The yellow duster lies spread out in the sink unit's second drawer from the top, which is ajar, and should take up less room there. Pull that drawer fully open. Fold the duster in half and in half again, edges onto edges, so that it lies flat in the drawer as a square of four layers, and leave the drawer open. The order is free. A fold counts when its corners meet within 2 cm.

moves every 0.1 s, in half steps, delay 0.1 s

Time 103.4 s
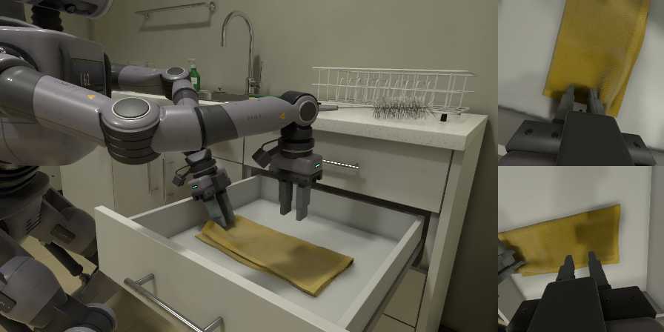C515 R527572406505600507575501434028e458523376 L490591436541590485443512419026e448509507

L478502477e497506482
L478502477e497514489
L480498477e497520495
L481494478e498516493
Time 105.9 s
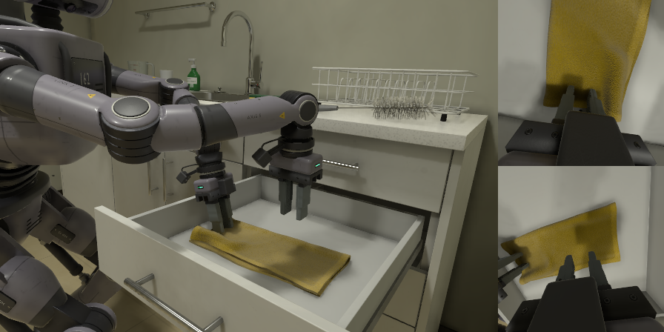C515 R527572406505600507575500434028e458523376 L490593433524596483442500419026e446518505

hold
L500502500500500500490
L500502500500500500490
L500502500500500500490
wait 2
L500502500500500500492
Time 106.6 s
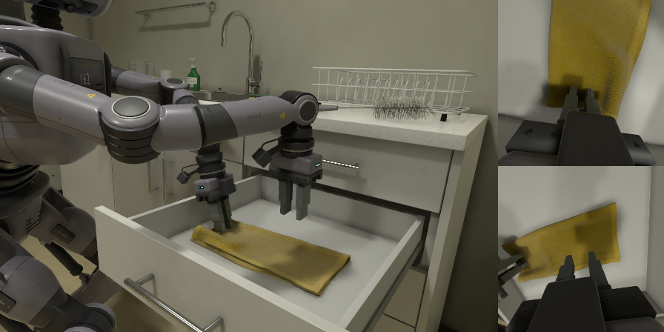C515 R527572406505600507575500434028e458523376 L490593434524596483442500419016e446518505

L500502500500500500492
L500502500500500500492
hold
hold
L498502499500500500495
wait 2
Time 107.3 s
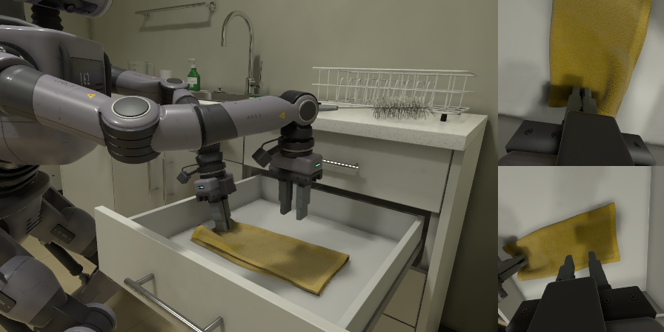C515 R527572406505600507575500434028e458523376 L490593434524596483442500419007e446517505

hold
hold
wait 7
L500496500
L501484498
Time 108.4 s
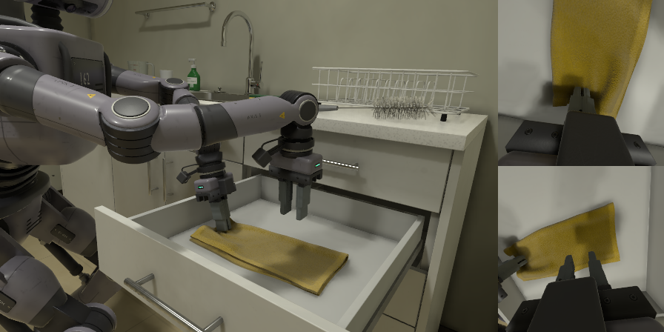C515 R527572406505600507575500434028e458523376 L490592434524596483442500419003e446517505

L502474499
L504470499
L506470502502502501500
L506472502
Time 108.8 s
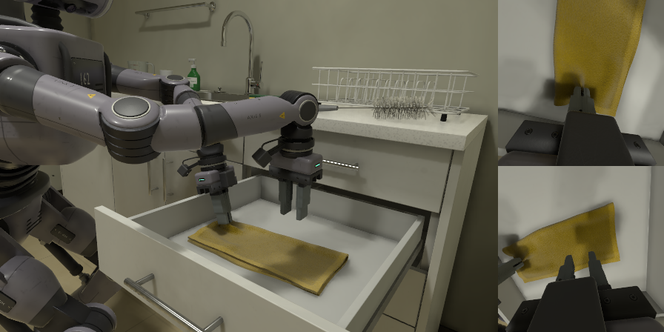C515 R527572406505600507575500434028e458523376 L491587433524596483442500419003e447514506

L506480502500500500500
L502490501
hold
hold
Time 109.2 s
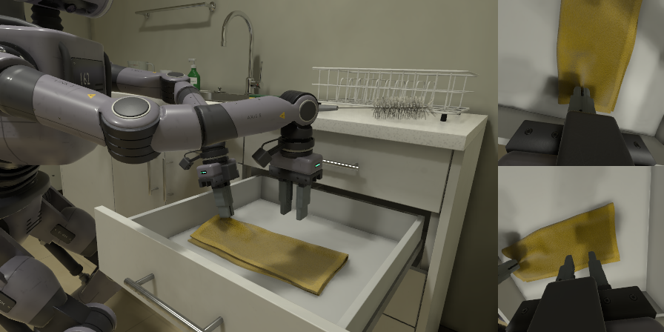C515 R527572406505600507575500434028e458523376 L491584434524596483442500419003e447513506

hold
L500502500500500500525
hold
hold
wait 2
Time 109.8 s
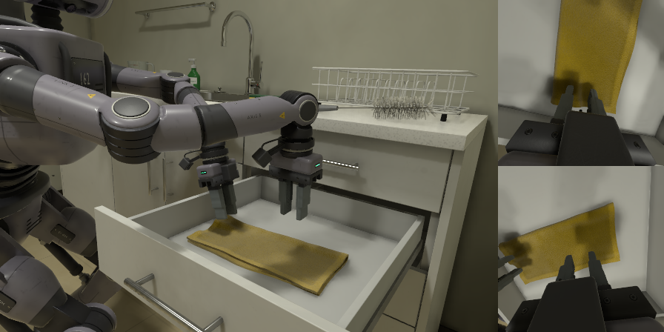C515 R527572406505600507575500434028e458523376 L491584434524596483442500419028e447513506

hold
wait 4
L500488500
L501470502
L503458505
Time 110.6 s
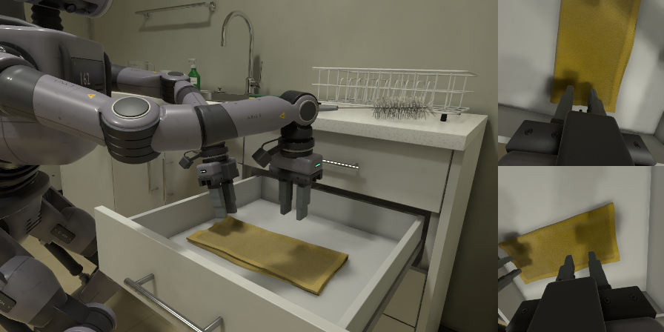C515 R527572406505600507575500434028e458523376 L492580434524596483442500419028e447512507

L505460506
L503472503
L502488501
Le501494496
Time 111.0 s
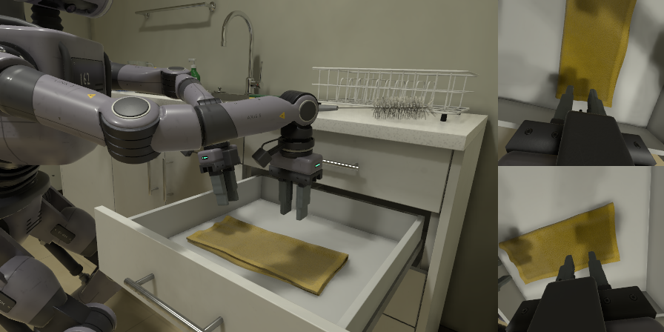C515 R527572406505600507575500434028e458523376 L492575435524596483442500419028e448508508

hold
hold
hold
hold
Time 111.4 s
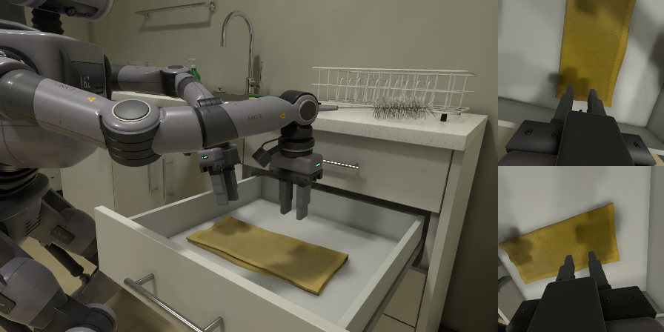C515 R527572406505600507575500434028e458524376 L492575434524596483442500419028e448508508

hold
L499502502
hold
hold
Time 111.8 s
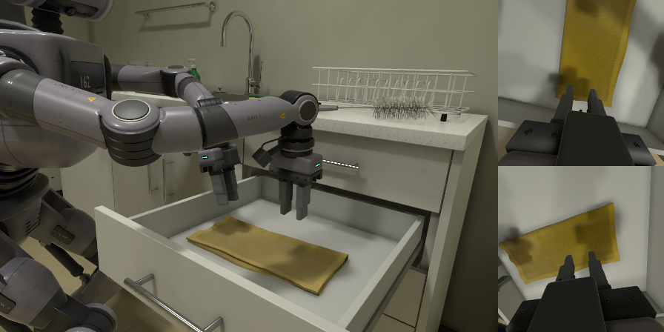C515 R527572406505600507575500434028e458524376 L492576435524596483442500419028e448508508

hold
L494478500499502498500
L483454501497504497500e503464524
L472430502493506494500e502446536
R498500501 L465416504492506491500e500440544
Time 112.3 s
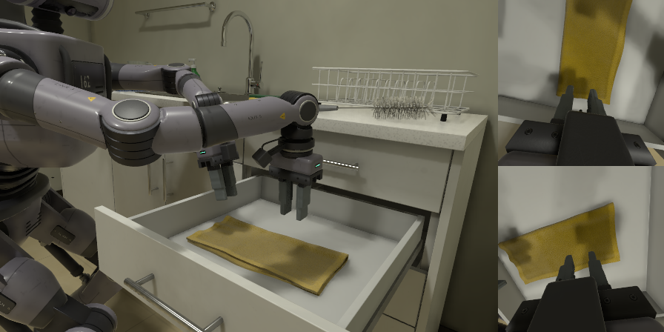C515 R527572406505600507575500434028e458523376 L489567435526594480440500420028e448501512

R481508509500498500500 L457412510492508491500
R463506520498496499500 L452408515492510491500
R444512527496496501500 L444416521492512491500
R434514533495496503500 L439422524490514491500
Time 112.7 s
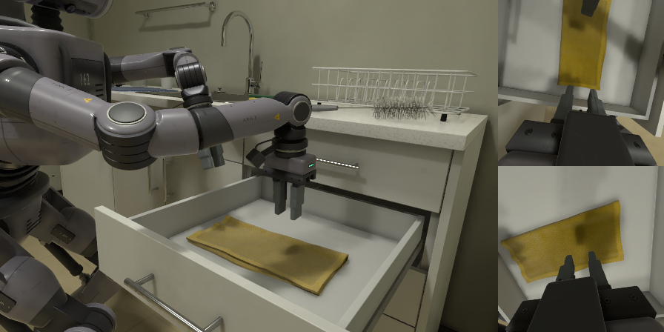C515 R522573409505600506576500435028e456527372 L480550438530592474435500424028e447490524

R427516537497494503500 L435424529490516491500
R426516539497494503500 L435426531490516491500
R429516537497494503500 L435428531490516491500e474462561
R429516535496494505500 L435428531492516491500e470462558
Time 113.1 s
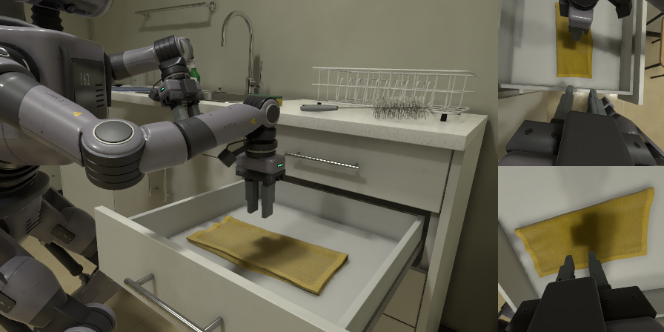C515 R506576417503600503579499438028e452533368 L466534444533587463427499432028e442482538

R432516534496494505500 L438432528492514491500
R438514532497496503500 L447444524492512493500
R453512526498496501500 L461458518495510496500
R470506516 L478474512497506497500
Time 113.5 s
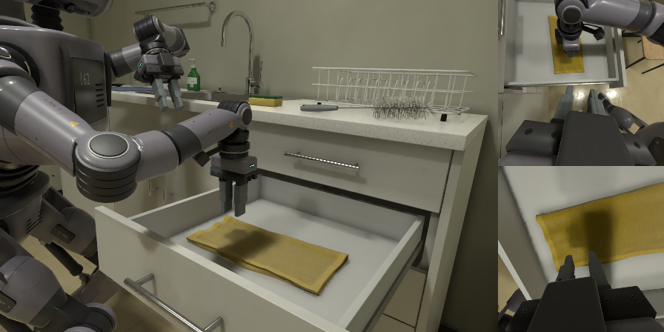C515 R492579424501600501581499441028e450537368 L454521450534582455421500439028e437477548

R488504507 L490488505
R498500501499500502500 L498496501500502500500
R500500500
hold
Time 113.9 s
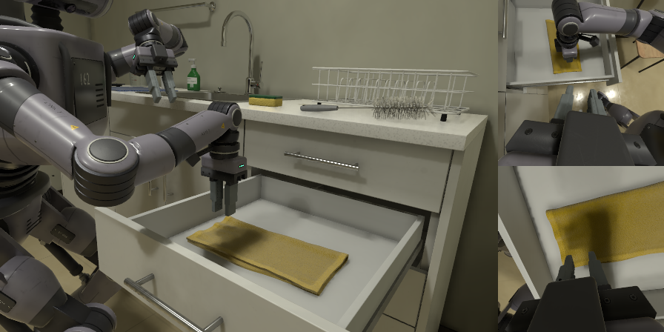C515 R490580426500600500581500442028e450538368 L452518451534582453419500441028e436477549

hold
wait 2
L501500498
hold
hold
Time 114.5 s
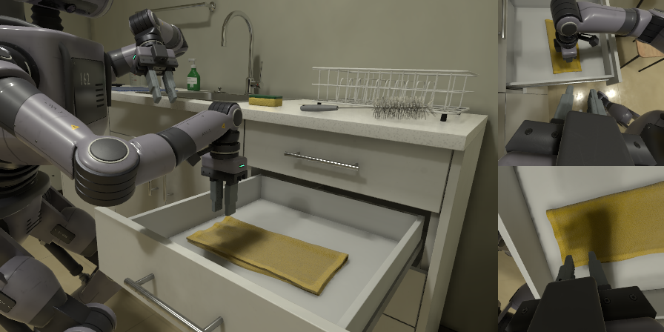C515 R490580426500600500581500442028e450538368 L452518451534582453419500441028e436477549

hold
R493512504
R480536513
R472554519
R470556518
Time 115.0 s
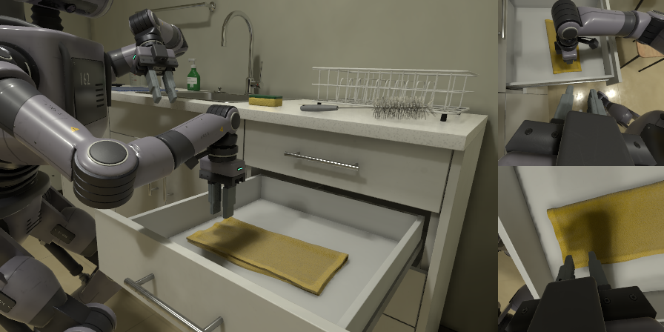C515 R487585427500600500581500442028e448541369 L452518451534582453419500441028e436477549

R478548512
R488540505
R499528502
R502516501
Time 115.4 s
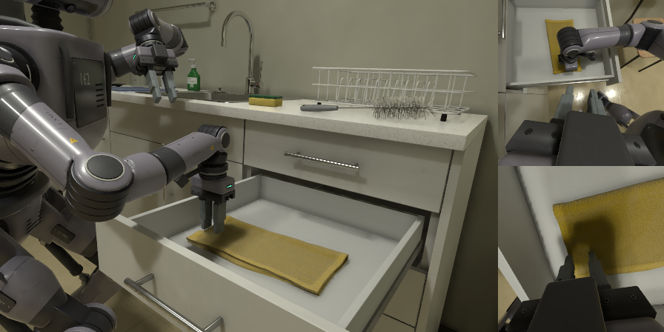C515 R483595429500600500581500442028e446545369 L452518451534582453419500441028e436477549

R500510500
R500508500
L500500500
hold
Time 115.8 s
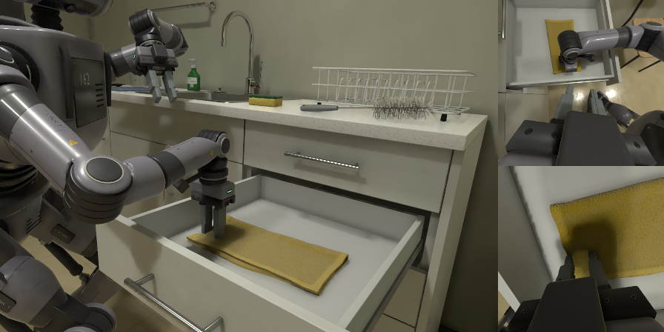C515 R483596429500600500581500442028e446545369 L452518451534582453419500441028e436477549

R500506500
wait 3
R500506500500500500490
R500506500500500500490
R500506500500500500490
L500500500
hold
R498506499500500500491
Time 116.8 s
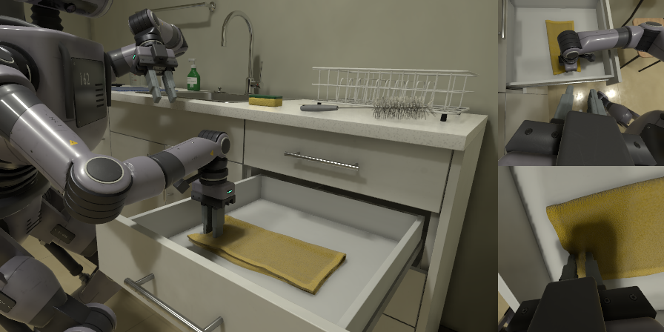C515 R483596429501600500581500442011e446545369 L452518451534582453419500441028e436477549

R498506499500500500491
R498506499499500502495
R498506499499500502495
hold
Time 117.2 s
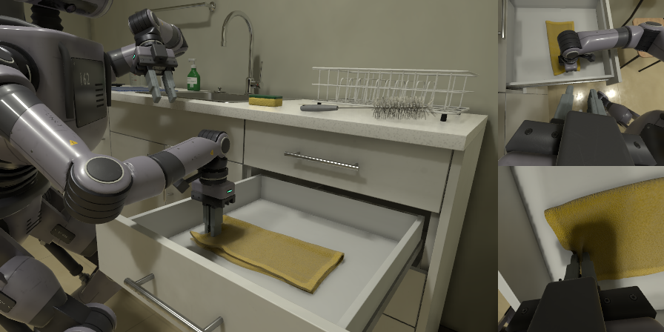C515 R483596429500600500581500442008e446545369 L452518451534582453419500441028e436477549

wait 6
R504496495
R512476489
R522452481
R530436477
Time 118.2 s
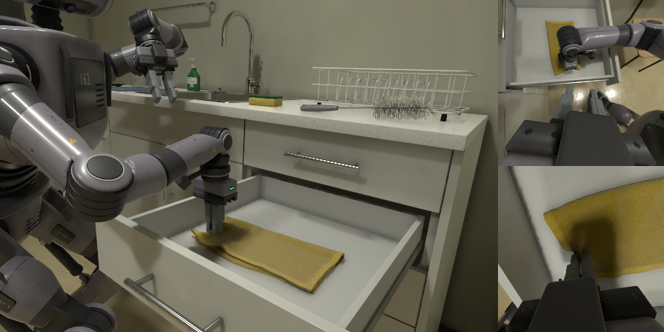C515 R486591427500600500581500442008e447543368 L452518451534582453419500441028e436477549

R540434470
R549444462499500498500
R556454458497500497500
R560460457497500497500
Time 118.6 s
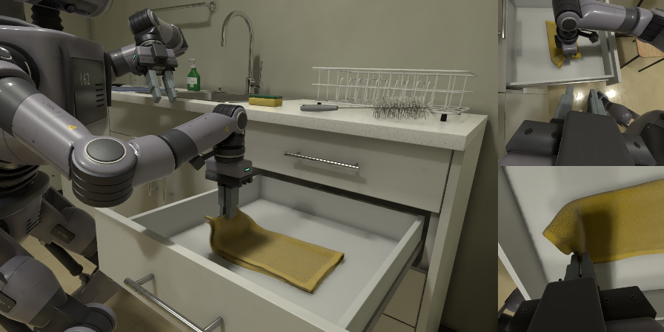C515 R498578419501600499581498442008e450536367 L452518451534582453419500441028e436477549

R560466459497500495500
R553472461497500495500
R540478472
hold
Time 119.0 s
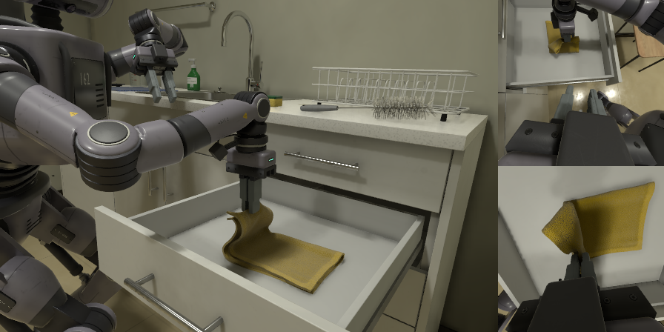C515 R507572412503600498581496442008e453531367 L452518451534582453419500441028e436477549

hold
R500500500499500498500
R500500500
hold
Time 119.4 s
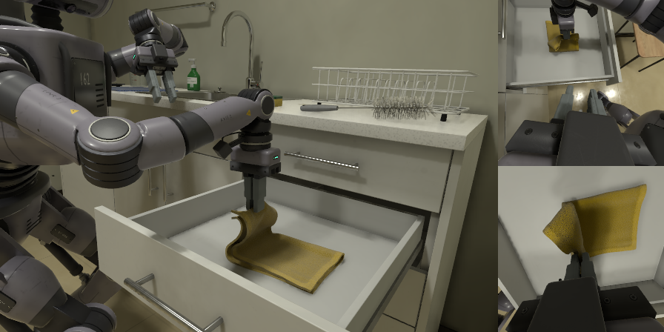C515 R507572412504600497581495442008e453530367 L452518451534582453419500441028e436477549

hold
hold
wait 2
R522512481497500497500
R544522465493500494500
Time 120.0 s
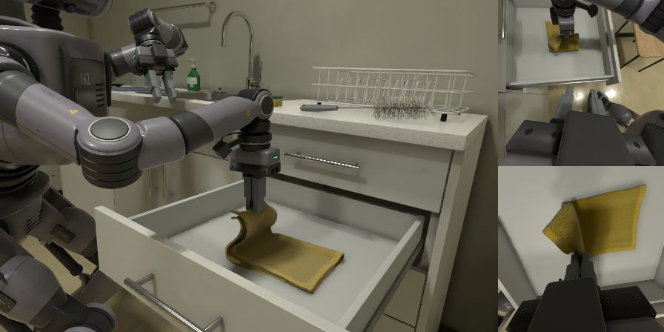C515 R509573410505600496581494442008e453530367 L452518451534582453419500441028e436477549

R557530454494500492500
R562534452493500490500
R562544454495500490500
R556554460496500493500
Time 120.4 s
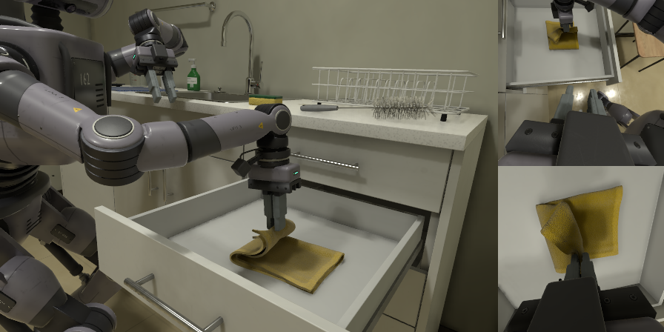C515 R521581400511599492580486442008e454530369 L452518451534582453419500441028e436477549

R544552469495500494500
R531542478495500494500
R518522489
R506508495
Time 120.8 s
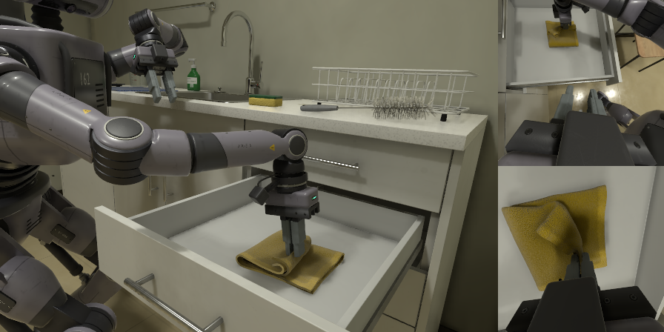C515 R528590395514598489580482443008e455531373 L452518451534582453419500441028e436477549

hold
R500500500
R502500501
R506500500
R511500499
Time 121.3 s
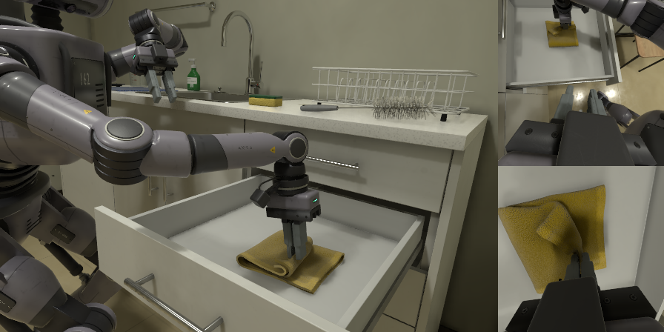C515 R529589394514598489580482443008e455531374 L452518451534582453419500441028e436477549

R508500500
R504500501
hold
hold
R500500500500500500521
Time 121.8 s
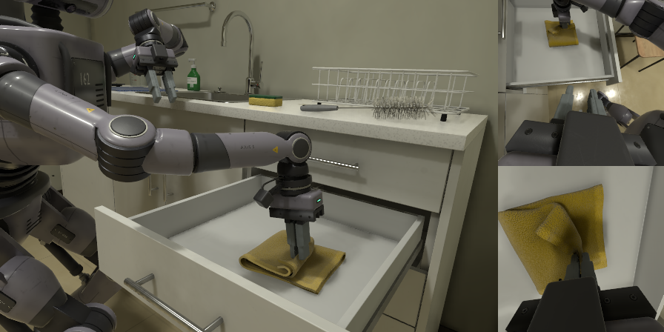C515 R530590394514598489580482443008e456530375 L452518451534582453419500441028e436477549

hold
hold
hold
hold
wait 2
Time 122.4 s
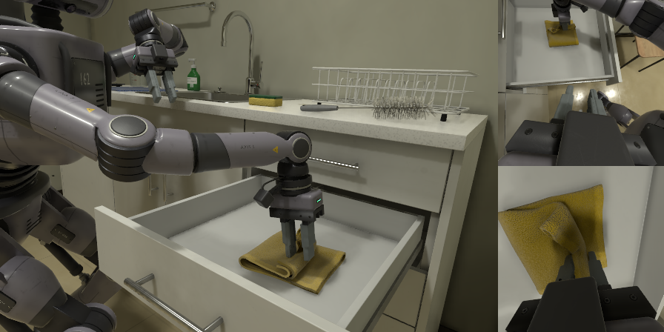C515 R530590394514598489580482443028e456530375 L452518451534582453419500441028e436477549

hold
hold
hold
R500498500
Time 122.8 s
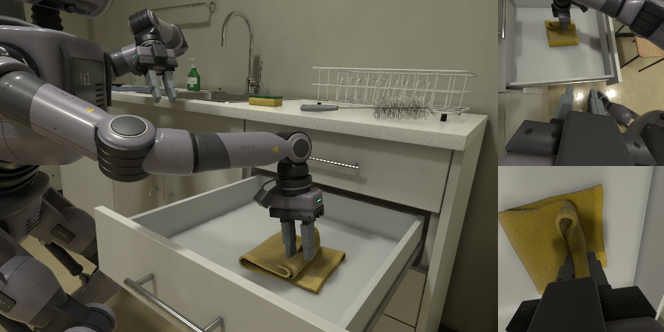C515 R530590394514598489580482443028e456530375 L452518451534582453419500441028e436477549

R501480498
R502458499
R499442502
R494436505
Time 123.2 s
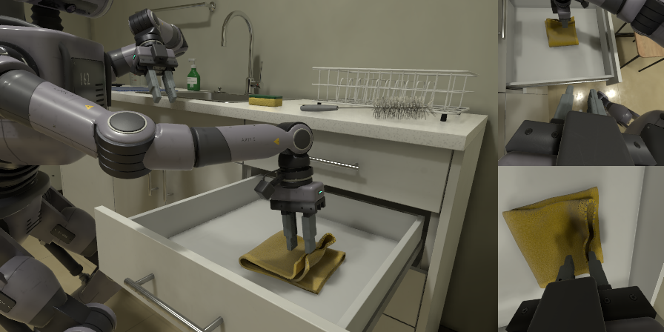C515 R530582394514598489580482443029e456528374 L452518451534582453419500441028e436477549

R483434514502500501500
R472428525e502474480
R463426535501500502500
R460424538501500504500
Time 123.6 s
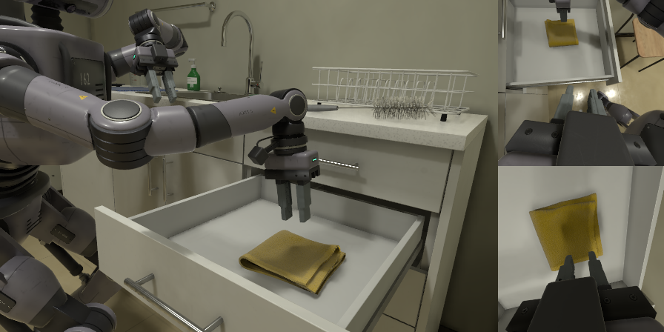C515 R525567399514599490580483442029e456523370 L452518451534582453419500441028e436477549

R462428539503500505500
R465436535
R474454526
R483472516e502484499
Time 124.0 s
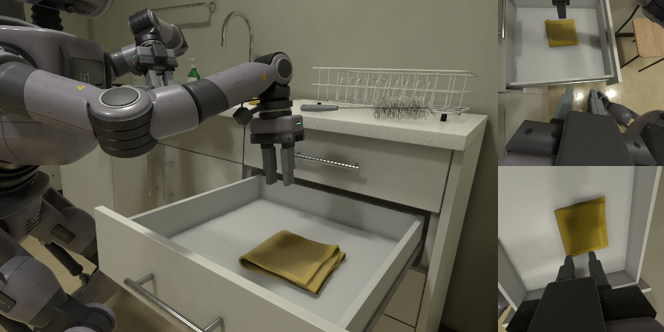C515 R518553407512599492580485442029e457519370 L452518451534582453419500441028e436477549

R491486508
hold
hold
hold
R508516488508498500500
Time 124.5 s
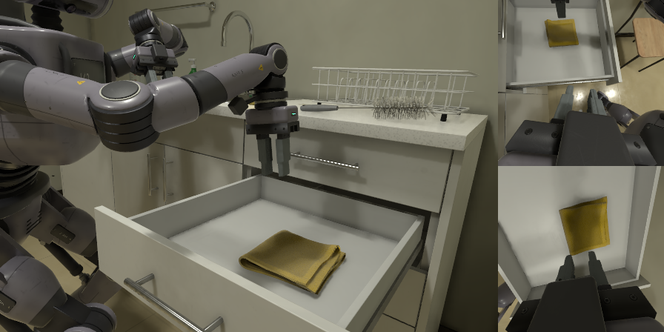C515 R517551408512599492580486442029e457517370 L452518451534582453419500441028e436477549

R517534476517498499500
R528552462526498497500
R534560456530498496500
R537564452533498495500
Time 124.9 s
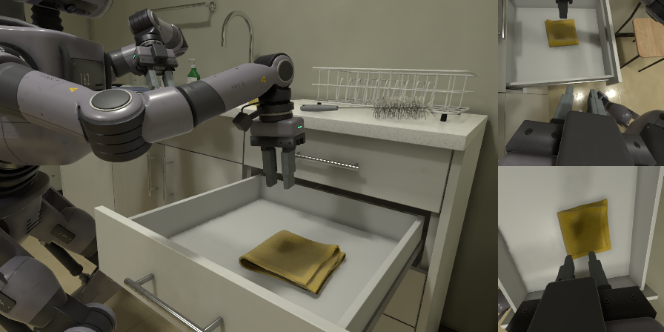C515 R521559402513599506581493441029e454523363 L452518451534582453419500441028e436477549

R537564452533498495500
R537564451533498495500
R537564452531498494500
R535566458524498495500
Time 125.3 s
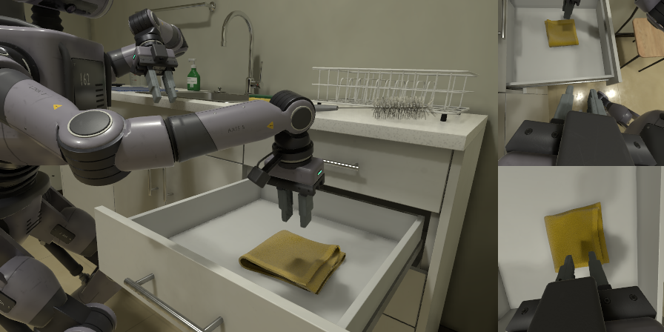C515 R529575390517593531581505442029e450529361 L452518451534582453419500441028e436477549

R530568467518498497500
R523560478509498498500
R515542490502500499500
R507522496501500498500
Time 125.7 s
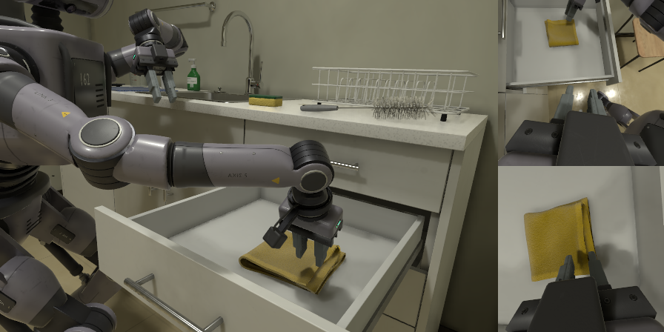C515 R534587385517590540582509444029e453530368 L452518451534582453419500441028e436477549

hold
hold
hold
hold
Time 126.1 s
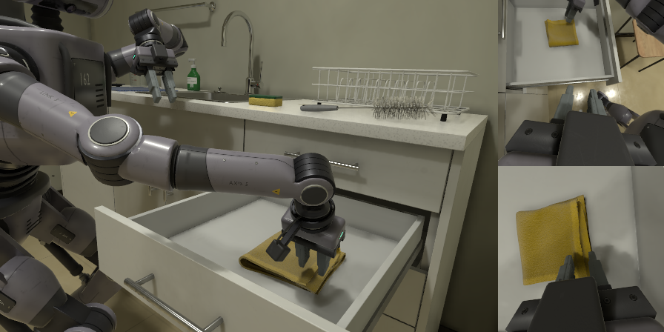C515 R534588384518590540582508444029e454530368 L452518451534582453419500441028e436477549

R499508498
R499514496498502499500
R499516496
R501514496
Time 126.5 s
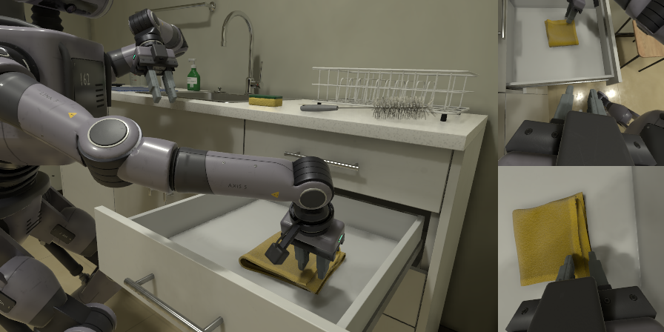C515 R534591383519590539582508443029e453531368 L452518451534582453419500441028e436477549

R501510498
hold
R499502502
hold
R500504500
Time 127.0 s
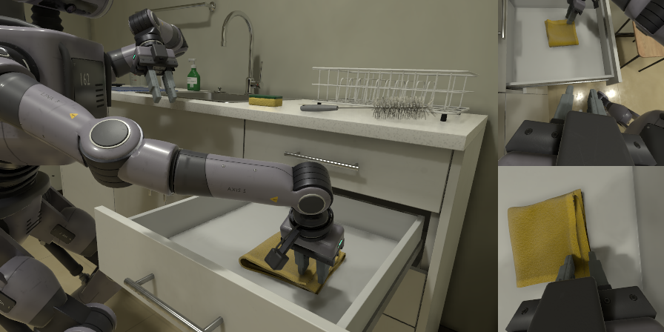C515 R534592383519590539582507443029e453531369 L452518451534582453419500441028e436477549

hold
R500502500
hold
R500502500
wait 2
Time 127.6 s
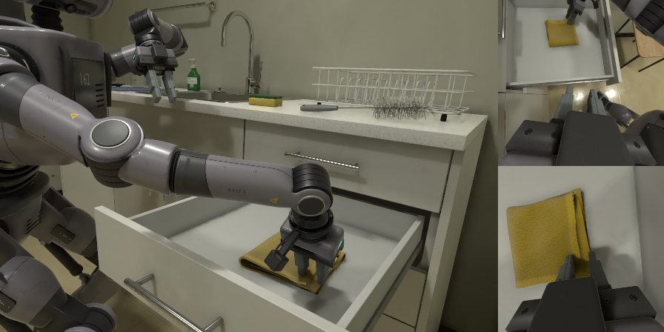C515 R534593383519590539582508443029e454531369 L452518451534582453419500441028e436477549

hold
R502500501503496505500
R499500504506494508500
R494500507
